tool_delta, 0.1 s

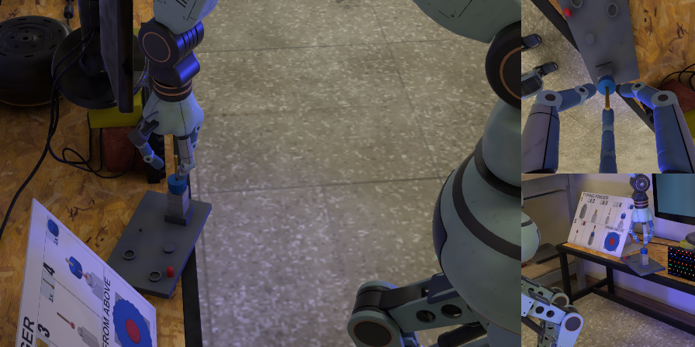R -127 959 1077, -3 100 1, -45 -2 89, 37, tips 0 -27 146, 23 13 146, -23 13 147. Camera 1102, 1 67 74, 100 -2 0

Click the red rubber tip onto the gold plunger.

R503483471501499483501t500500500i500500500m500500500
